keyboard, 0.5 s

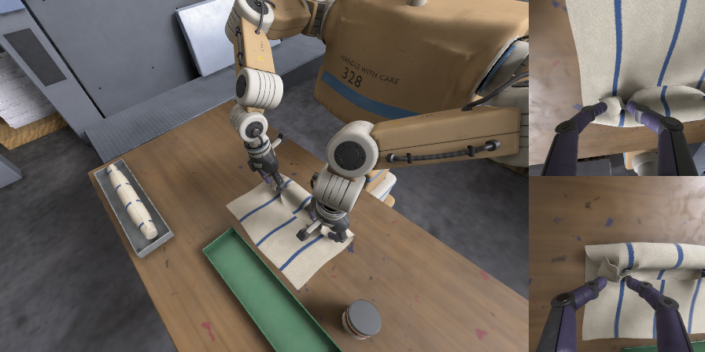R -7 548 421, 20 98 4, 64 -10 -76, 28, tips 0 -23 146, 0 22 146. L 117 550 278, 6 98 19, -66 -10 74, 28, tips 0 23 146, 0 -22 147. Base. Camera 596, -4 77 63, 100 6 0

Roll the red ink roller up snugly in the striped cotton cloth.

R> a10 r22 s3 k3 j3 x1 L> a4 r22 s9 k3 j4
